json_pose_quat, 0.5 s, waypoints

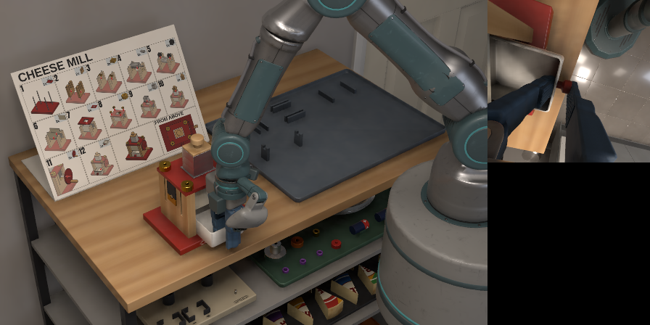R 301 378 40, 0 0 -100, -100 -5 0, 24. Base. Camera -759 1073 1165, 67 -46 -59, -56 -83 1
{"arm": {"position": [0.301, 0.378, 0.040], "rotation": [0.002, 0.726, -0.688, 0.001], "gripper": 0.024}, "base": [0.000, 0.000, 0.000]}

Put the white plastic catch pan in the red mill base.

{"arm": {"position": [0.300, 0.379, 0.042], "rotation": [0.001, 0.725, -0.689, -0.001], "gripper": 0.039}}
